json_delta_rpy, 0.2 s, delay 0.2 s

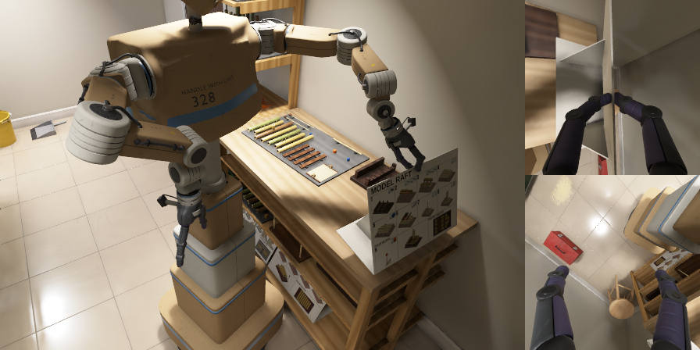R 278 -284 277, 0 -7 -100, -44 90 -6, 126, tips 0 -74 146, 0 74 147. L 608 346 356, 54 29 -79, 84 -23 49, 0, tips 0 6 145, 0 -6 146. Base. Camera 867 -650 1010, -54 59 -60, 74 68 1

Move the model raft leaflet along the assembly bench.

{"right": {"position": {"x": 0.3, "y": -0.1, "z": -0.1}}, "left": {"position": {"x": 16.4, "y": -5.3, "z": -24.7}}}
